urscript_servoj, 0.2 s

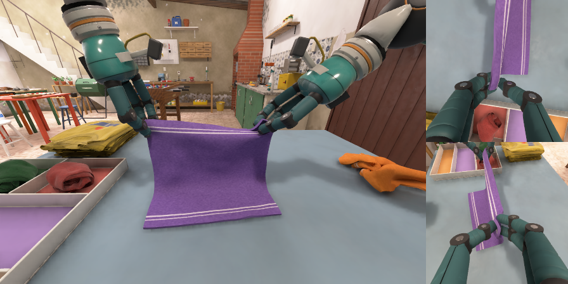R joints 62 63 -49 103 -75 56 -131, 485 -102 158, 13 71 -70, 99 -13 5, 0, tips 0 -7 144, 12 8 145, -12 7 145. L joints 93 62 -79 104 -82 68 -116, 483 130 157, 11 -24 -96, -99 -7 -10, 0, tips 0 8 146, 12 -7 148, -12 -7 148. Torso joints 481. Base. Head 0 24. Camera 201 0 251, 91 0 -41, 0 -100 0
servoj([1.0735, 1.0994, -0.8505, 1.8009, -1.3024, 0.9698, -2.2875]) # right
rq_move(255) # right
set_thumb([0.000, -0.007, 0.144]) # right
set_index([0.012, 0.008, 0.145]) # right
set_middle([-0.012, 0.007, 0.145]) # right
servoj([1.6256, 1.0878, -1.3858, 1.8112, -1.4348, 1.1784, -2.0299]) # left
rq_move(255) # left
set_thumb([0.000, 0.008, 0.146]) # left
set_index([0.012, -0.007, 0.148]) # left
set_middle([-0.012, -0.007, 0.148]) # left
set_torso([0.481])
set_base([0.000, 0.000, 0.0000])
set_head([-0.0012, 0.4191])

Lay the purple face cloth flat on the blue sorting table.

servoj([1.0702, 1.0564, -0.8658, 1.7329, -1.3204, 0.9607, -2.3155]) # right
set_thumb([0.000, -0.001, 0.142]) # right
set_index([0.012, 0.004, 0.144]) # right
set_middle([-0.012, 0.003, 0.144]) # right
servoj([1.6010, 1.0510, -1.3961, 1.7451, -1.4588, 1.1558, -2.0582]) # left
set_thumb([0.000, -0.006, 0.141]) # left
set_index([0.012, 0.005, 0.143]) # left
set_middle([-0.012, 0.004, 0.143]) # left
